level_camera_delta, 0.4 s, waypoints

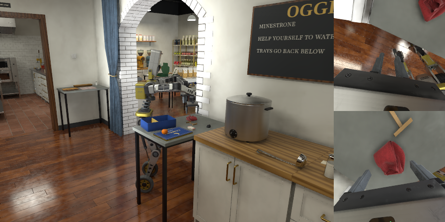R 270 661 2446, 0 100 0, -98 0 -18, 110. L 206 593 2672, 0 100 0, -67 0 -74, 30. Base. Camera 743, 0 25 97, 100 0 0

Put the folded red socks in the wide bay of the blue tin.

R497567492514501502500 L500500500 B500500500
